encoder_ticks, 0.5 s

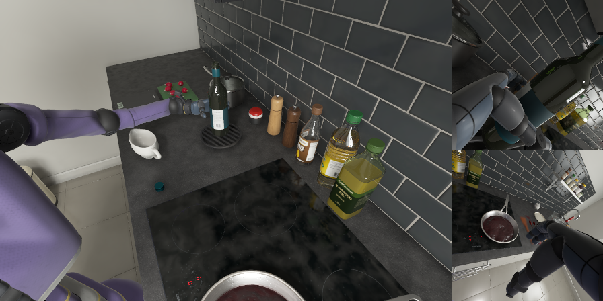R joints 123 9 -84 103 -96 97 -88, 413 30 359, 0 0 -100, 100 0 0, 83, tips 17 -11 104, 26 92 107, 7 92 107. L joints -4 53 45 40 136 -57 -10, 351 777 118, 87 -50 -1, -50 -87 2, 83, tips 17 19 100, 26 -101 102, 7 -101 102. Torso joints 397. Camera 689 54 629, -29 68 -68, 94 35 -4
3450,2154,1096,3215,952,3146,1052,83,17,-11,104,26,92,107,7,92,107,2001,2652,2566,2501,3598,1397,1935,83,17,19,100,26,-101,102,7,-101,102,397

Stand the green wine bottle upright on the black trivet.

3449,2154,1096,3214,952,3146,1052,83,17,-11,104,26,92,107,7,92,107,1891,2742,2688,2415,3615,1288,1976,83,16,26,95,26,-107,97,7,-107,97,397
